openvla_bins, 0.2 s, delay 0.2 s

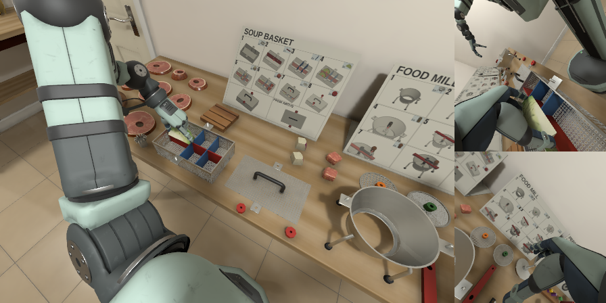R 501 93 291, 0 61 79, 61 -63 48, 81, tips 13 -10 103, 18 89 104, 3 89 105, -11 90 102. L -150 -54 605, 7 53 84, -85 -41 33, 53, tips 14 4 104, 12 -85 104, 5 -38 53, -9 -36 47. Base. Head 38 52. Camera 546, 0 -61 -79

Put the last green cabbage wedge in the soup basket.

128 128 128 128 128 128 255 128 128 128 128 128 128 128 128 128 128 128 128 121 134 132 128 128 128 119 128 128 128 128 129 128 128 128 128 128 127 128 128 128 128 128 128
